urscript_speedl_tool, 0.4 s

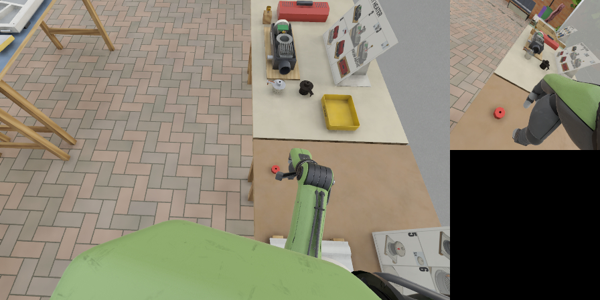R 230 712 294, 0 100 0, 18 0 98, 27, tips 15 17 124, 15 75 125, 6 43 73, -10 40 66. Base. Camera 878, 0 89 46, 100 0 0

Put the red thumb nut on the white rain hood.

speedl(in_tool([0.037, 0.084, 0.084, 0.01, 0.00, -0.10]), a=5)
rq_move(169)
set_thumb([-0.001, -0.009, 0.002])
set_index([0.000, 0.012, 0.002])
set_middle([0.001, 0.000, 0.003])
set_ring([0.000, 0.000, 0.000])
set_base([0.000, 0.000, 0.000])
